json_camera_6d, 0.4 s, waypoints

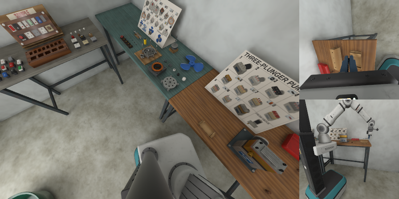R 751 635 334, 41 8 91, -70 66 26, 4. Base. Head 74 66. Camera 1463, 0 -41 -91
{"arm": {"position": [0.751, 0.635, 0.334], "rotation": [0.583, 0.744, -0.325, -0.701, 0.664, 0.262], "gripper": 0.004}, "base": [0.000, 0.000, 0.000], "head": [1.299, 1.149]}

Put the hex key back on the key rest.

{"arm": {"position": [0.751, 0.635, 0.334], "rotation": [0.583, 0.745, -0.325, -0.701, 0.663, 0.262], "gripper": 0.000}, "base": [0.008, 0.000, 0.000], "head": [1.296, 1.149]}
